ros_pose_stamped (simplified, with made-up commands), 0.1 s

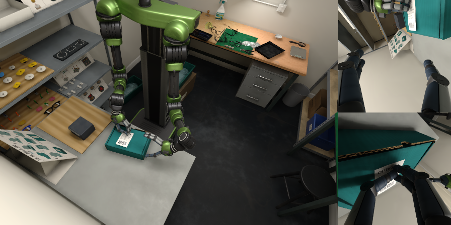R 455 99 894, 24 69 -68, -47 69 54, 0, tips 0 -3 143, 12 5 146, -12 3 146. L 517 299 1012, 29 -95 -14, 39 25 -89, 126, tips 0 75 145, 12 -74 146, -12 -74 146. Base. Camera 907 581 1979, -55 -24 -80, -47 88 6
right_pose: {position: {x: 0.4550, y: 0.0994, z: 0.8944}, orientation: {x: -0.186, y: 0.897, z: 0.345, w: 0.205}}
right_gripper: {position: 0.0000}
right_thumb: {thumb_x: 0.0000, thumb_y: -0.0026, thumb_z: 0.1432}
right_index: {index_x: 0.0115, index_y: 0.0052, index_z: 0.1455}
right_middle: {middle_x: -0.0115, middle_y: 0.0033, middle_z: 0.1461}
left_pose: {position: {x: 0.5166, y: 0.2991, z: 1.0124}, orientation: {x: 0.060, y: 0.751, z: -0.611, w: 0.244}}
left_gripper: {position: 0.1261}
left_thumb: {thumb_x: 0.0000, thumb_y: 0.0751, thumb_z: 0.1452}
left_index: {index_x: 0.0115, index_y: -0.0738, index_z: 0.1464}
left_middle: {middle_x: -0.0115, middle_y: -0.0739, middle_z: 0.1461}
base: {forward: 0.0000, left: 0.0000, turn_left: 0.000}

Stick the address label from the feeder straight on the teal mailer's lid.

right_pose: {position: {x: 0.4669, y: 0.1018, z: 0.9033}, orientation: {x: -0.169, y: 0.909, z: 0.356, w: 0.138}}
right_thumb: {thumb_x: 0.0000, thumb_y: -0.0012, thumb_z: 0.1434}
right_index: {index_x: 0.0115, index_y: 0.0012, index_z: 0.1447}
right_middle: {middle_x: -0.0115, middle_y: 0.0009, middle_z: 0.1451}
left_pose: {position: {x: 0.5171, y: 0.2992, z: 1.0121}, orientation: {x: 0.059, y: 0.751, z: -0.611, w: 0.244}}
left_thumb: {thumb_x: 0.0000, thumb_y: 0.0754, thumb_z: 0.1451}
left_index: {index_x: 0.0115, index_y: -0.0737, index_z: 0.1465}
left_middle: {middle_x: -0.0115, middle_y: -0.0738, middle_z: 0.1462}
base: {forward: 0.0001, left: -0.0001, turn_left: 0.000}
